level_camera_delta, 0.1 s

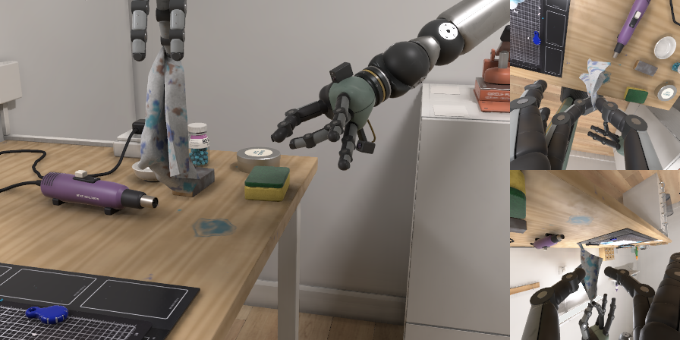R 52 235 885, -80 38 -47, 51 0 -86, 28, tips 0 -24 145, 23 103 129, 0 22 146, -23 102 130. L -108 87 818, 0 100 0, 9 0 100, 0, tips 0 9 145, 23 -77 145, 0 -6 148, -23 -78 145. Camera 366, 0 31 95, 100 1 0

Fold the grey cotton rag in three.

R500500500500500500501t500500500i500499500m500500500r500501500 L500500500500500500500t500476487i500500499m500536475r500500500
